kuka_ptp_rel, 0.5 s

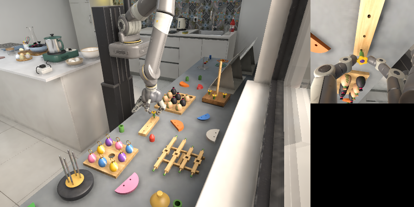R joints 17 56 -26 123 -109 -39 -98, 330 -203 865, -10 24 -96, -97 -23 5, 24, tips 0 -25 176, 30 116 163, 0 22 178, -30 115 164. Torso joints 922. Base. Camera 840 -1044 1451, -45 76 -48, 87 49 -3

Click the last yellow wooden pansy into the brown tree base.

PTP_REL {A1 -0.48, A2 -1.10, A3 -0.67, A4 0.61, A5 -0.70, A6 -0.58, A7 0.79}
GRIP(8.4)
